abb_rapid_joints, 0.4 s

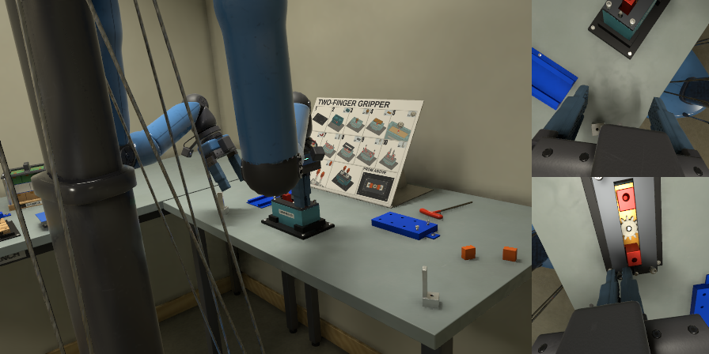R joints -33 -1 107 0 -106 -48, 370 -31 883, 0 0 -100, 99 -17 0, 7. L joints 16 -13 120 27 -106 -84, 360 195 909, 11 -43 -90, -97 -24 0, 80. Torso joints 753. Base. Camera -410 -699 1238, 68 68 -27, 68 -72 -10
T_ROB_R: MoveAbsJ [-32.6,-1.3,107.4,0.0,-106.1,-47.6], vmax, fine, tool0;
T_ROB_R: g_MoveTo 7.4;
T_ROB_L: MoveAbsJ [16.2,-13.4,119.7,27.1,-105.6,-84.4], vmax, fine, tool0;
T_ROB_L: g_MoveTo 80.4;
Set_torso [753.3];
Set_base [0.0,0.0,0.0];

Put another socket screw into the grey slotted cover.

T_ROB_R: MoveAbsJ [-32.7,-1.3,106.7,0.0,-105.3,-47.5], vmax, fine, tool0;
T_ROB_R: g_MoveTo 0.4;
T_ROB_L: MoveAbsJ [16.3,-13.3,119.6,27.1,-105.6,-84.5], vmax, fine, tool0;
